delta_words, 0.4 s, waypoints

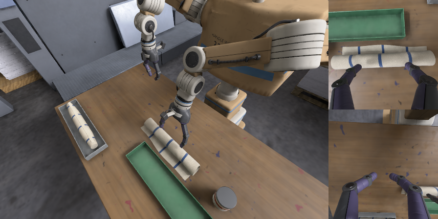R -81 454 589, 0 100 0, 65 0 -76, 28, tips 0 -23 146, 0 22 146. L -1 526 302, -27 93 -23, -65 0 76, 104, tips 0 60 146, 0 -60 147. Base. Camera 596, -4 77 63, 100 6 0

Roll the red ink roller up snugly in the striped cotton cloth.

R right 0 close 1t500500499i500500500 L right 14 down 26 away 12 tipaway 1 tipright 1 close 1t500500500i500500500 B500500500
